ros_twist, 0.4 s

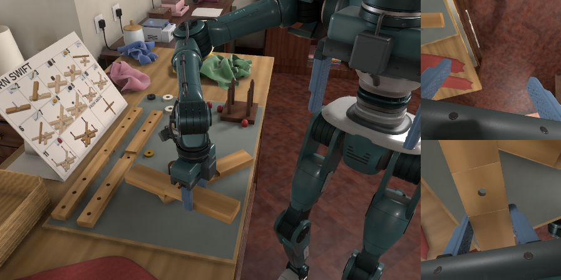R 512 -193 86, 1 0 -100, -97 -24 -1, 49. L 503 97 416, 0 0 -100, 0 100 0, 110. Base. Camera 890 199 645, -59 -54 -59, -67 74 0

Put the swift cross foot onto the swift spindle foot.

right_twist: {linear: {x: -0.179, y: -0.065, z: 0.119}, angular: {x: -0.02, y: 0.01, z: -0.82}}
right_gripper: {position: 0.039}
left_twist: {linear: {x: 0.000, y: 0.000, z: 0.000}, angular: {x: 0.00, y: 0.00, z: 0.00}}
left_gripper: {position: 0.110}
cmd_vel: {linear: {x: 0.000, y: 0.000}, angular: {z: 0.000}}
